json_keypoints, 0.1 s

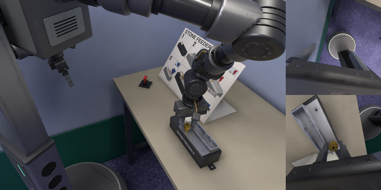R 290 -454 94, 0 0 -100, -75 67 0, 36. L 210 140 126, 18 -8 -98, -43 -90 0, 110. Base. Camera -291 -666 739, 62 46 -64, 59 -81 0
{"right": {"points": [289.7, -454.4, 213.7, 310.9, -473.0, 93.7, 269.2, -435.8, 93.6]}, "left": {"points": [189.1, 149.7, 244.0, 182.1, 81.3, 126.1, 238.5, 198.5, 126.4]}, "base": [0.0, 0.0, 0.000]}

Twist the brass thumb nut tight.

{"right": {"points": [290.5, -454.1, 214.5, 306.4, -463.9, 94.5, 275.4, -444.0, 94.5]}, "left": {"points": [189.3, 149.9, 243.8, 182.3, 81.5, 125.9, 238.7, 198.6, 126.2]}}
